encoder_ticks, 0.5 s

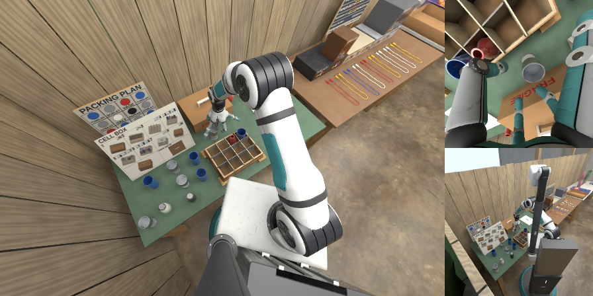R joints -37 52 92 0 37 -8, 517 350 143, 0 0 -100, 70 72 0, 70, tips 0 -43 147, 113 -36 129, 25 34 147, -25 35 147, -112 -36 131. Torso joints 861. Base. Camera 2 204 965, 41 10 -90, 24 -97 0
1622,2634,3093,2046,2465,1955,70,0,-43,147,113,-36,129,25,34,147,-25,35,147,-112,-36,131,861,0,0,2048

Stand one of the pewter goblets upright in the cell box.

1590,2694,3032,2049,2462,1994,70,0,-43,147,112,-36,129,26,34,147,-25,35,147,-113,-37,128,861,0,0,2048
